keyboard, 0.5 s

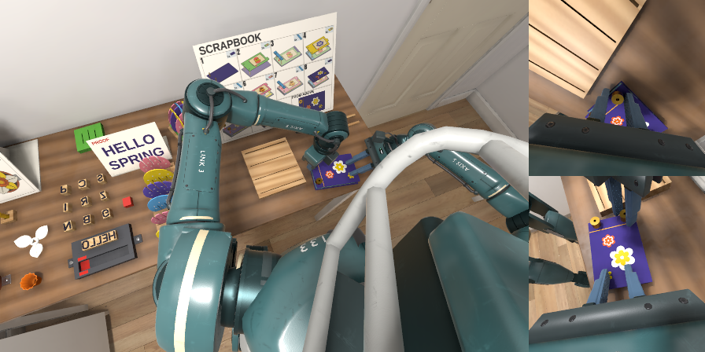R 307 701 308, -62 78 -12, -19 -1 98, 28. L 188 703 321, 0 100 0, 73 0 68, 28. Base. Camera 1596, 4 93 36, 100 -4 0

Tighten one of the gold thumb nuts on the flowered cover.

L> r1 q63
